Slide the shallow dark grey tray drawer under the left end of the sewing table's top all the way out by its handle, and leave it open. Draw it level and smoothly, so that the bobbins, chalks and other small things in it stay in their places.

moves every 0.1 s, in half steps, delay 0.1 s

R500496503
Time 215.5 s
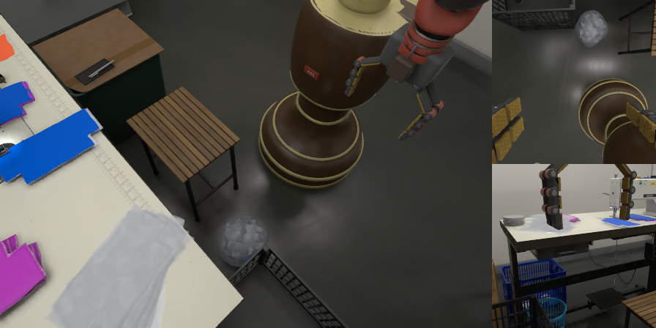C561 R572619348501600501430500571132e584485429

R498498501
R496500501500498503496
R488504501501496507500
R482510499500492510492
R475514494500490513500
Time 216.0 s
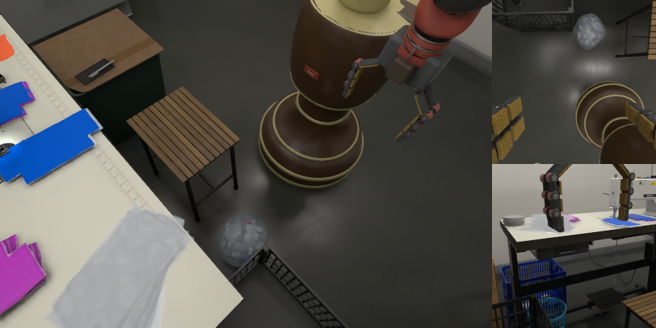C561 R570620348498600501428498570128e584485428

R470516491499488518495
R464518487499486521500
R460520488500484523493
R456522486500482526500
R452526484500482528491
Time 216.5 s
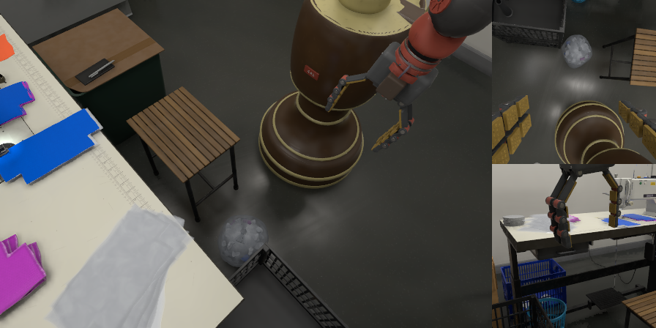C561 R561626344480598501421484560115e584488422

R449526484500482528500
R449526484500480528492
R448526482500480528500
R446526484500480528492
R445524482498480530500
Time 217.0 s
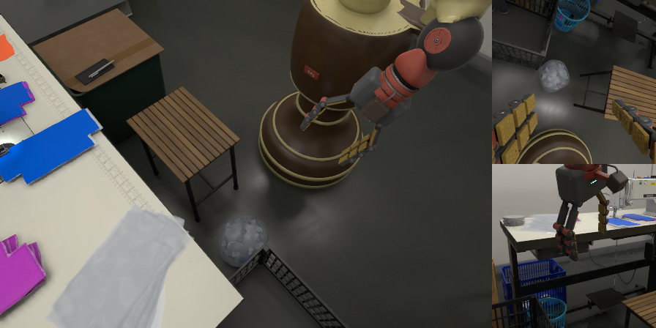C561 R547635339457590496419463545103e584494414

R445524482498480530492
R448524482501480530500
R450524486501480530493
R452524484498480530500
R451526483498480530492
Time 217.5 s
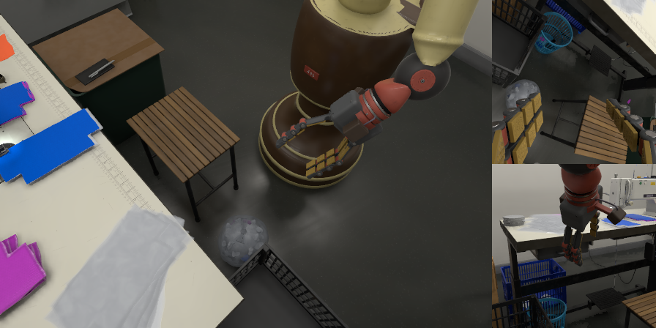C561 R533643334436576487425442530087e583505406

R450528481500480528500
R452528482500480528492
R454526483500480528500
R455526485500480528492
R453526486500480528500
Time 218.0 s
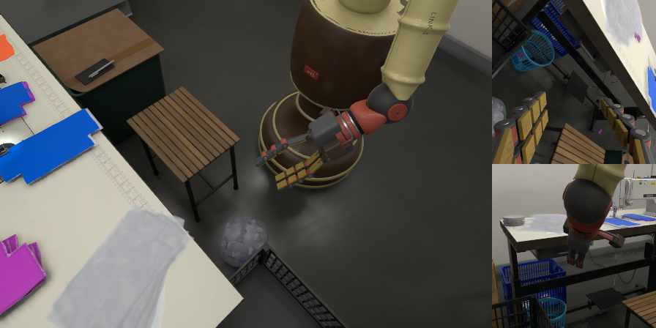C561 R519651329422558475438424517075e581519398

R450524486500480528492
R449524484500478528500
R450526486500478528492
R452528487500480528500
R452526484500480528492
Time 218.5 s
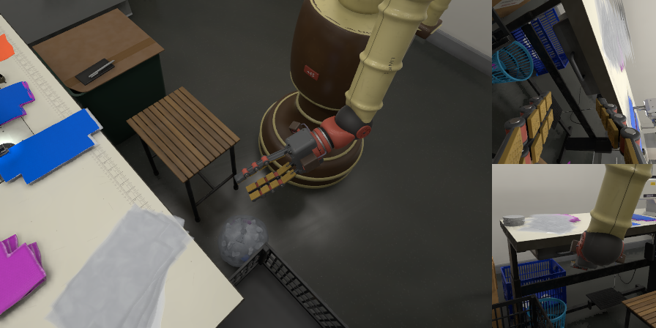C561 R506660324416537460457410506059e573536392

R451526483500480528500
R449526484500480528493
R451526483500480528500
R455524482500480526495
R460522485501482524500
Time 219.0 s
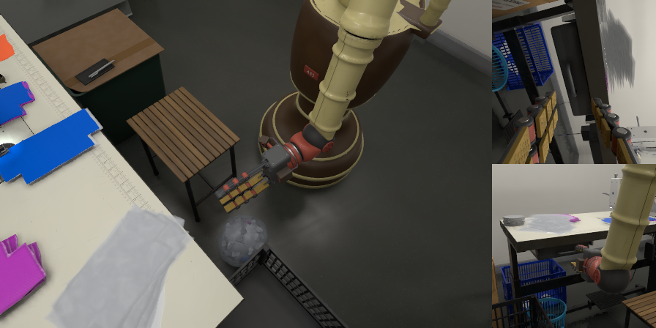C561 R494667319417518447479402501049e562556388

R464518487500484523497
R470514491499488518500
R475510494500490516500
R482506496500492510500
R488504501501494507500
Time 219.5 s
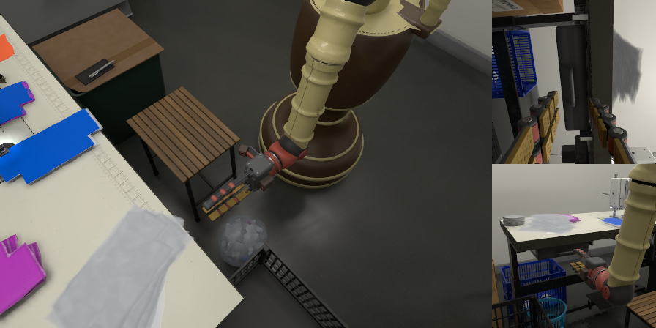C561 R485673315423503437497400498043e552571388

R494498502
hold
hold
hold
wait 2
R498494504
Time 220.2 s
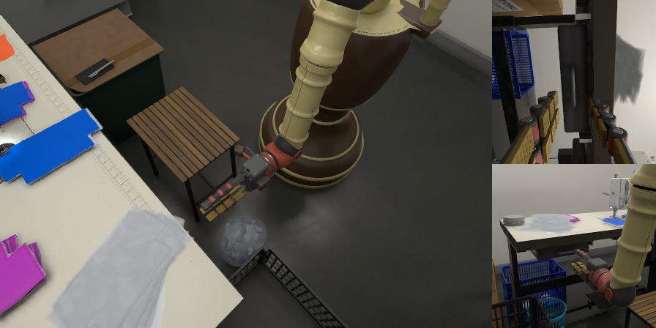C561 R483674315424501435501400498043e549573389

hold
R500494503
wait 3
R498496501500500500483
R495496497
R491496492
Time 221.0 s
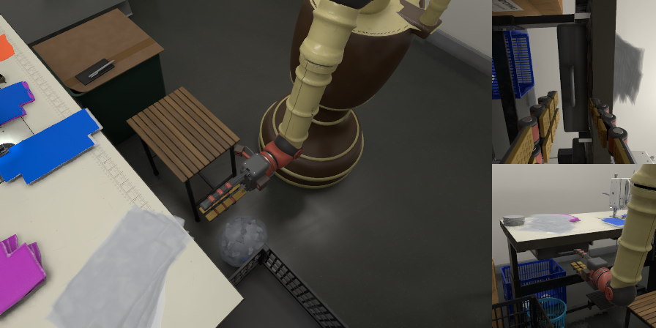C561 R483674315424501435501400498043e549573389

R486496488
R482496484
R481498482
R481498482
R480498481
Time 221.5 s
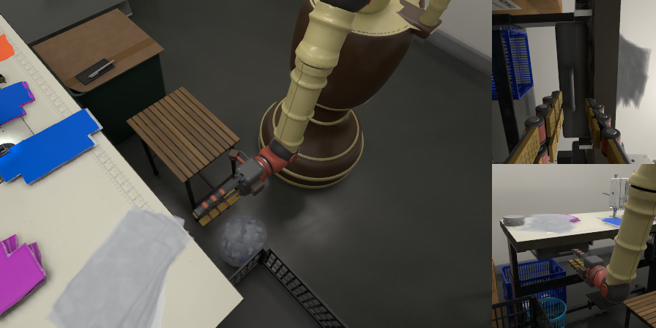C561 R479674311424501435501400498028e547575388

R478496479
R478496482
R476494483
R476494483
R479496486
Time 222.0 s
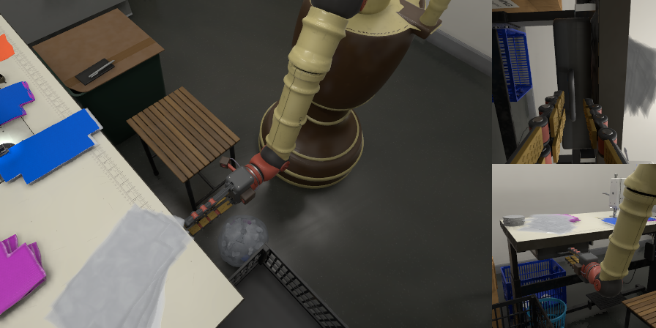C561 R472674305424501435501400498026e545577387

R480496485
R483498488
R486496488
R491496492
R493496495
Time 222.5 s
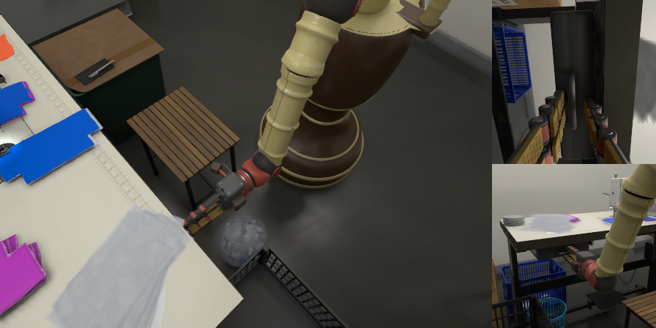C561 R467674301424501435501400498026e543579387

R497498500
hold
hold
hold
R501496502498500501474
hold
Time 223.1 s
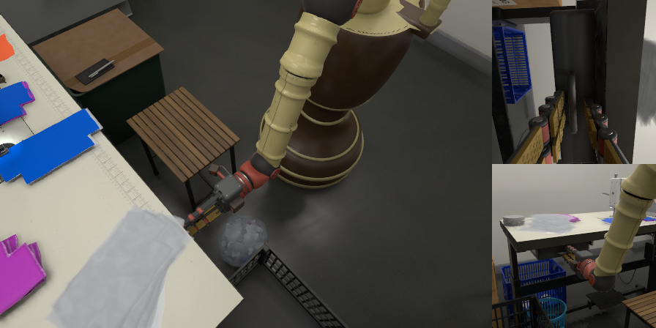C561 R466674300424501435501400498026e542580386

R501496502500500500500
hold
hold
R500496503
hold
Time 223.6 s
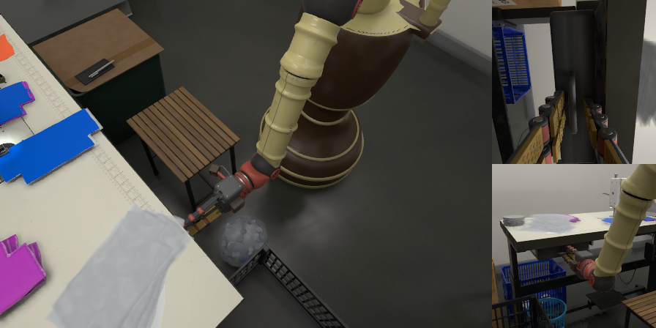C561 R466674300424501435501400498026e542580386

hold
hold
hold
hold
hold
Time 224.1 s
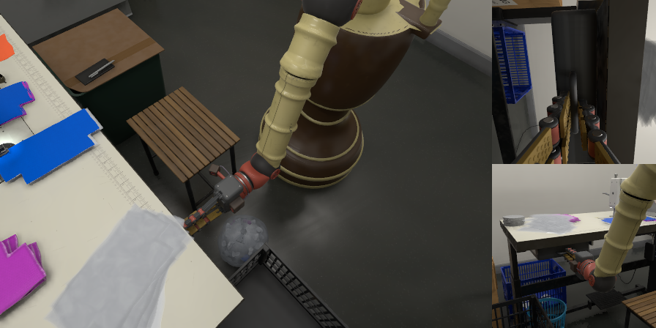C561 R466675300424501435501400498009e542580386

hold
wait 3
R500488503
hold
hold
R501488502
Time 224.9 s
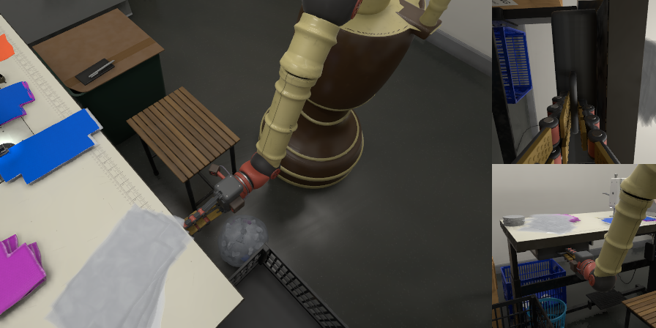C561 R466675300424501435500400498009e542580387

R502490503
R505490506
R508490507
R510490510
R511490511
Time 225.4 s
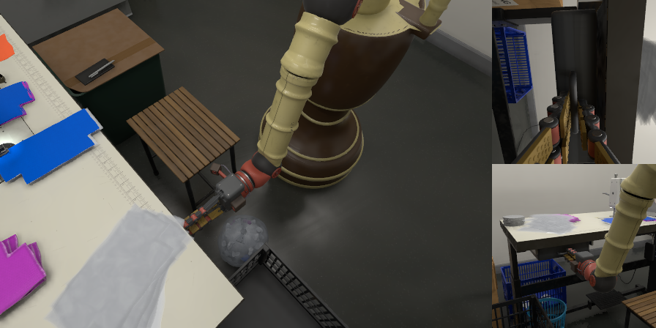C561 R467675301424501435500400498009e543579387

R513490513
R514490514
R515490516
R515490516
R515492516
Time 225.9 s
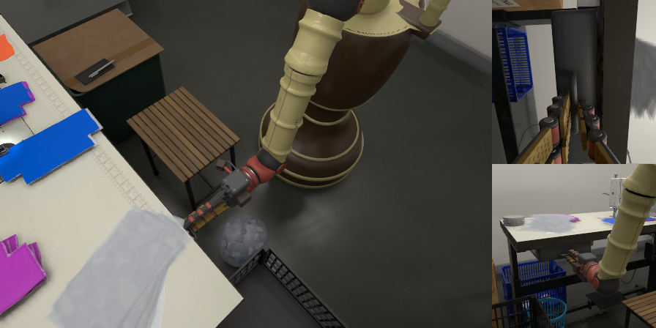C561 R471675305424501435500400498009e544578387

R516492518
R519490518
R519490518
R516490518
R516490518
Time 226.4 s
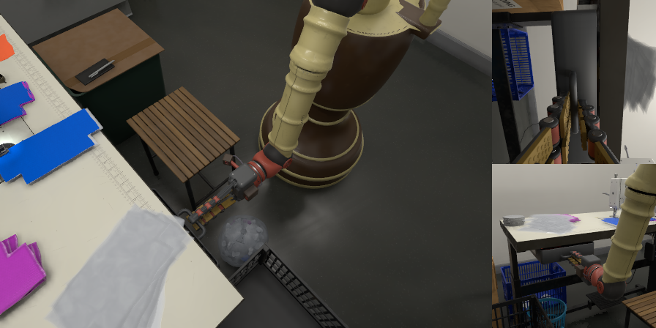C561 R476675309424501435500400498009e546576388

R516490518
R518490519
R516490518
R516490518
R516490518
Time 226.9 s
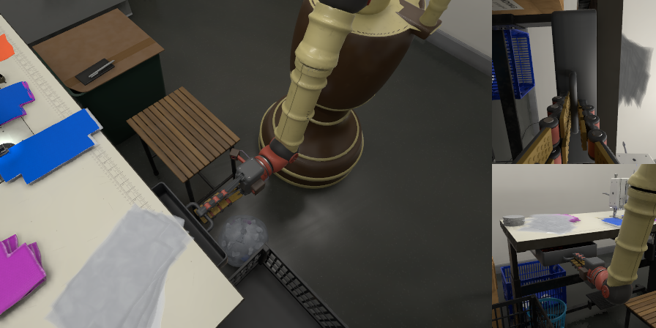C561 R480675313424501435500400498009e548574388

R516490518
R516490518
R516488518
R516488518
R515490516
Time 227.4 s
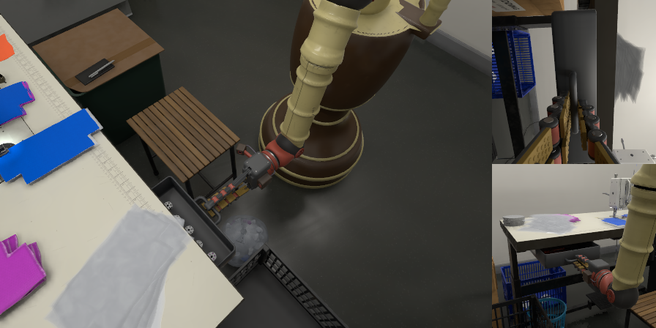C561 R485675317424502435500400498009e550573389

R516490518
R518490519
R516490518
R515490516
R514490514
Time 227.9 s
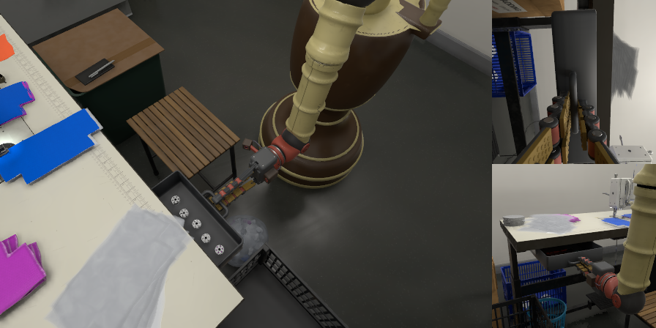C561 R489675322424501435500400498009e552572390

R510490513
R507490509
R506490508
R506490508
hold
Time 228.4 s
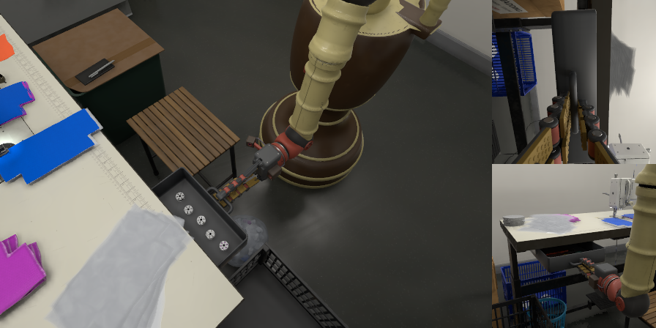C561 R491675324424501435500400498009e553571390

hold
hold
R506490508
R510492513
R512492516
R512494516
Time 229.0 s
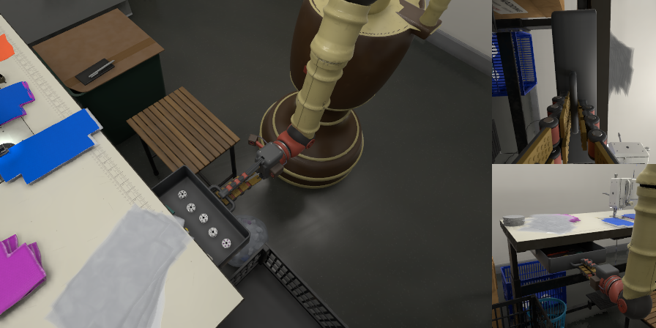C561 R493675325424501435500400498009e554571390

R511494514
R509494511
R506494508
hold
hold
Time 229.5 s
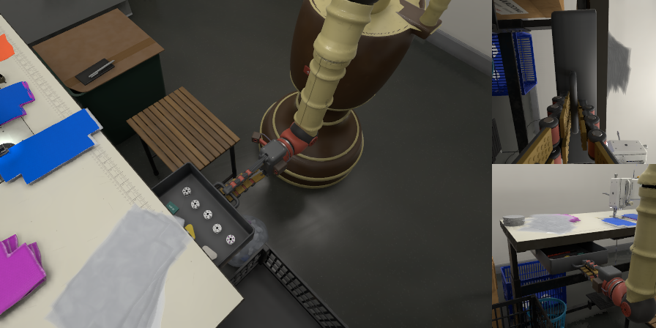C561 R495675327424501435501400498009e555571390

hold
R506494508
R510494513
R514494514
R514494514
R513494513
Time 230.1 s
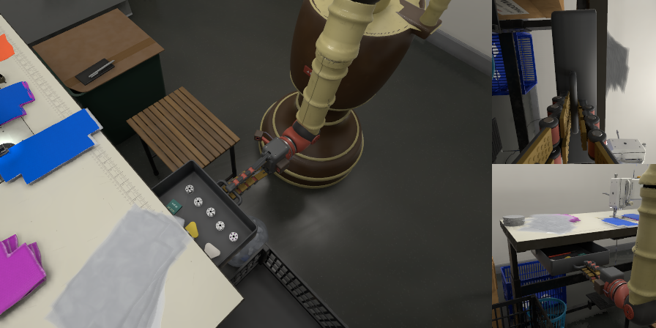C561 R497675329424501435501400498009e556571390

R510494510
R508494507
hold
R501494502
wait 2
R504494505
